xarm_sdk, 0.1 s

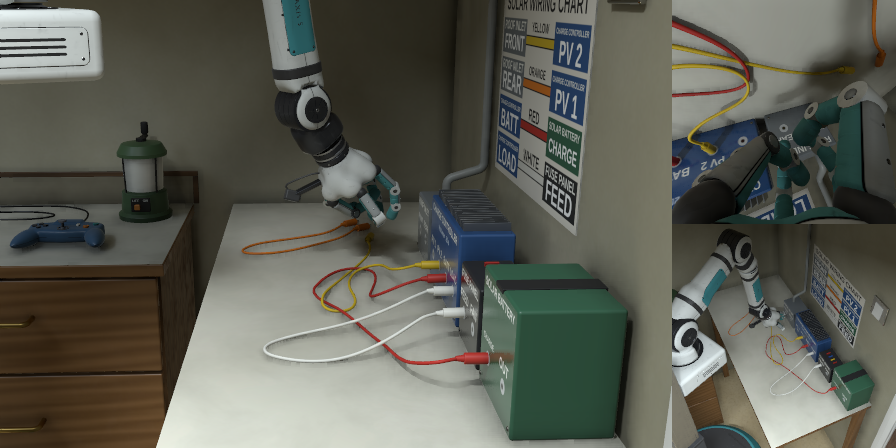R 638 72 87, 57 8 -82, 81 12 58, 41, tips 0 28 100, 26 -8 108, 17 23 147, -16 23 147, -25 -8 109. Base. Camera -28 -1052 456, 45 85 -28, 89 -46 0
arm.set_servo_cartesian([637.7, 72.0, 86.7, 144.7, 0.4, 98.0])
arm.set_gripper_position(219)
arm.move_thumb(0.0, 28.1, 100.2)
arm.move_index(25.6, -8.1, 108.0)
arm.move_middle(17.0, 23.0, 146.7)
arm.move_ring(-16.5, 23.2, 146.8)
arm.move_little(-25.4, -8.5, 108.7)
base.move(0.0, 0.0, 0.0)

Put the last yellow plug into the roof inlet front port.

arm.set_servo_cartesian([657.2, 118.8, 83.5, 145.0, 0.0, 112.5])
arm.set_gripper_position(220)
arm.move_thumb(0.0, 28.0, 100.3)
arm.move_index(25.7, -8.1, 107.9)
arm.move_middle(17.1, 23.1, 146.7)
arm.move_ring(-16.5, 22.5, 146.7)
arm.move_little(-24.7, -8.2, 108.7)
